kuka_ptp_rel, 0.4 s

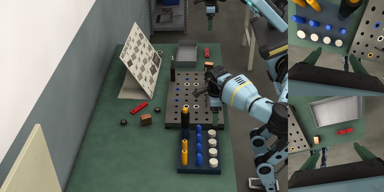R joints 144 78 -93 117 -74 108 -139, 389 -403 236, 0 1 -100, -1 -100 -1, 110. L joints 129 75 -91 124 100 -97 50, 394 352 158, 0 -1 -100, 1 -100 1, 89. Torso joints 405. Base. Camera 493 1579 1165, 13 -80 -59, -99 -11 -7

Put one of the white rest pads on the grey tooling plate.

R: PTP_REL {A1 0.03, A2 0.06, A3 0.02, A4 0.09, A5 0.03, A6 0.02, A7 0.04}
L: PTP_REL {A1 -8.57, A2 -1.82, A3 -3.62, A4 1.09, A5 -8.75, A6 8.11, A7 2.13}
L: GRIP(50.5)
